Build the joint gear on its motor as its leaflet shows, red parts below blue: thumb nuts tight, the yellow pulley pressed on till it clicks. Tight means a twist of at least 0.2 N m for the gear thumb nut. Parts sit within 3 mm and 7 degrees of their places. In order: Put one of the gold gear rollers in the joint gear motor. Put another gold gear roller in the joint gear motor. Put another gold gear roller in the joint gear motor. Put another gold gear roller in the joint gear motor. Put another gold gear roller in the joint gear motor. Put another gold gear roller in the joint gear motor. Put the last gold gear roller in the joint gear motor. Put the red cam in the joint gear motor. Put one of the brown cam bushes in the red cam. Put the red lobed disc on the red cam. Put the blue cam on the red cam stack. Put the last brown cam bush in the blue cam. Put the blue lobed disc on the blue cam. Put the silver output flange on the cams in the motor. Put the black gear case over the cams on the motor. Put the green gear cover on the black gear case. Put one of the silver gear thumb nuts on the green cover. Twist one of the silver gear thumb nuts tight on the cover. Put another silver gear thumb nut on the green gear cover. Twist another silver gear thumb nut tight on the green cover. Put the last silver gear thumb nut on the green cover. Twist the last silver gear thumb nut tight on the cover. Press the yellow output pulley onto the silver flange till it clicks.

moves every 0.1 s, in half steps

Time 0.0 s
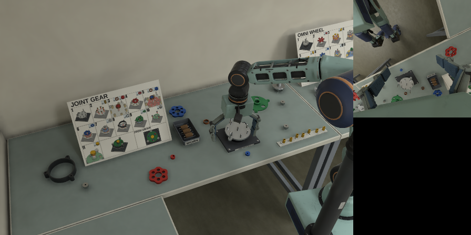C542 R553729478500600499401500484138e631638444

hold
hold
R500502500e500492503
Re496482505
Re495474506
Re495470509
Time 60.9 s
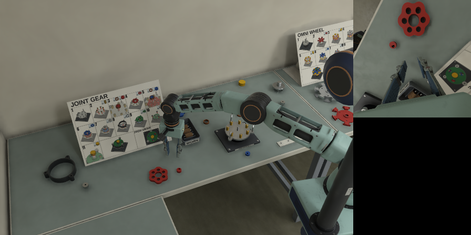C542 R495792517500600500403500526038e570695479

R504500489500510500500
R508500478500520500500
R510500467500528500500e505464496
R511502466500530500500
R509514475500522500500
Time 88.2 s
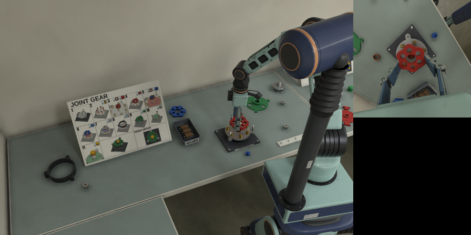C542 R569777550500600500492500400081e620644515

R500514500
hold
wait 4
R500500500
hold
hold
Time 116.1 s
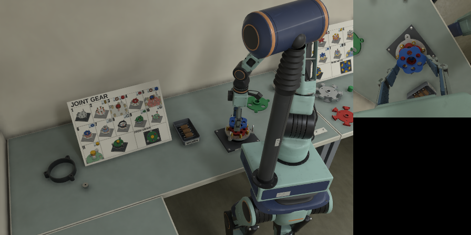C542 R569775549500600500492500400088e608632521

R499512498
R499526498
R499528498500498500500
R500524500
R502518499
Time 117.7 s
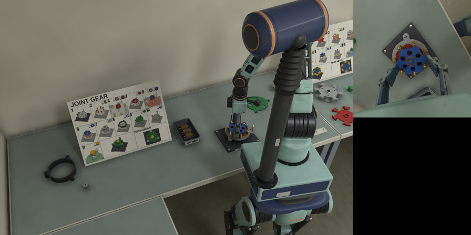C542 R569784549500600500492500400088e604636528

R500502500500500500511
hold
hold
R500494500
R500476500
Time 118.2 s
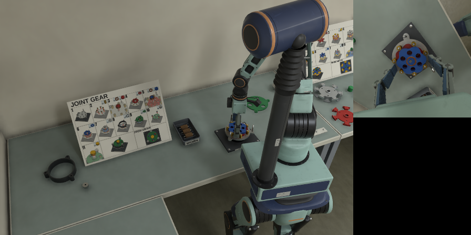C542 R569784549500600500493500400102e604636528

R504456502500502500500
R515446513500506503500
R532450528499512506500
R558472552500520510500e565494480
R578492568503528513500e574508498
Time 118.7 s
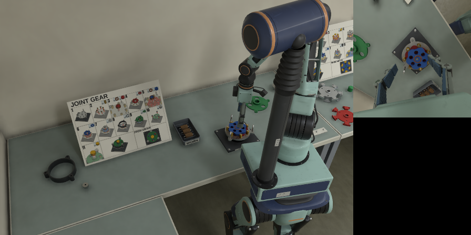C542 R576773555496600501483500401099e615631519

R587506577504532515500
R588510578505532514500
R587512577505532514500
R590510577505534514500
R589510575507532512500
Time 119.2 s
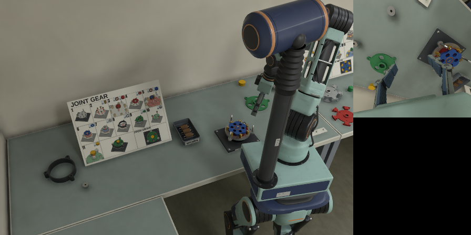C542 R599775576484598507455499411099e635638521

R587510577509532511500
R584510576510532510500
R588510578510534510500
R587510577510532510500
R586510575512532509500
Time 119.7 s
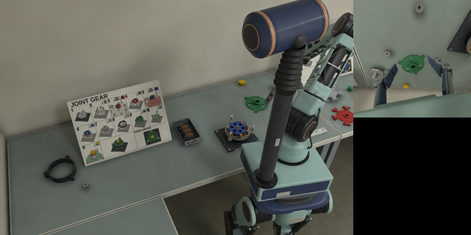C542 R623778597477595521430499428099e651648523

R587512577513532507500
R582516573513530507500
R569528563511526507500
R551536546508520504500
R528536526506512501500
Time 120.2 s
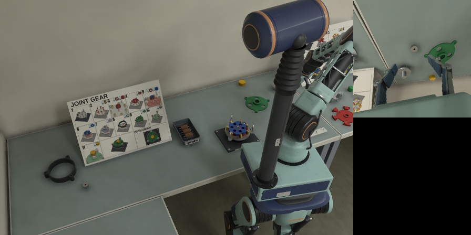C542 R642784615478591535414499448099e662660527

R511528511
R501514502
R500504500
hold
hold
hold
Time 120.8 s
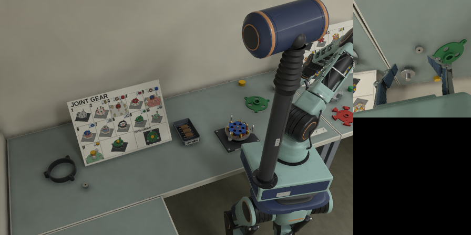C542 R644788616479591536413500450099e663662528

R496496518495500496460
R495492539485500491460
R489486567473500485460
R489484584467502480460
R488484585467502480471
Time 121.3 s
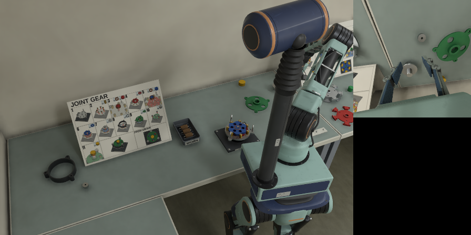C542 R643785629488597520413499450060e649667543

R488490575470500480500
R492504559477500483500
R493522543483500488500
R497532522492502493500
R499530508
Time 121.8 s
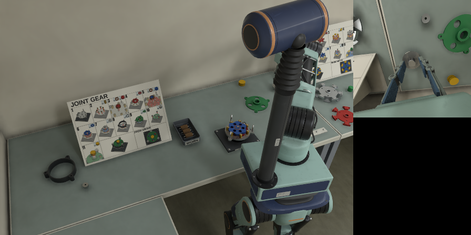C542 R640788643499600500413499451045e633689560

R501520502502500499500
hold
hold
hold
R500500500500500500468
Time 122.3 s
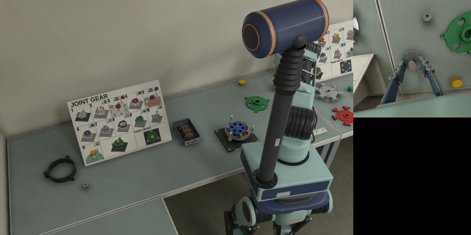C542 R640791643500600500413500450045e633691561

hold
hold
hold
hold
hold
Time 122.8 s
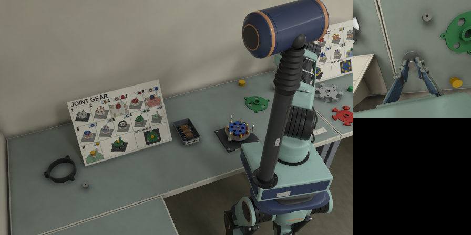C542 R640791643500600500413500450023e633691561

hold
R500484500
R500462500
R490430487500502500500
R476408466500504500500e507408469
R464416450500506500500
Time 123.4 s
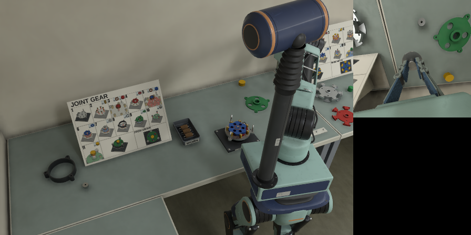C542 R638778640500600500412500452023e633679557

R455446439500506500500
R459478443498506501500
R472490461
R488496481498502501500
R495498494
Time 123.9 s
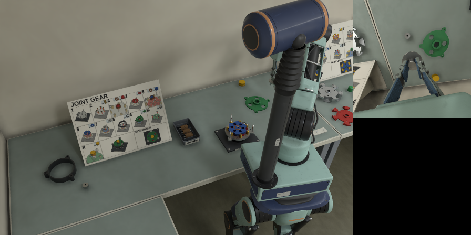C542 R630771628500600501410500455023e632662548

hold
hold
R498498497
R485498481500502500500
R472496461500506500500
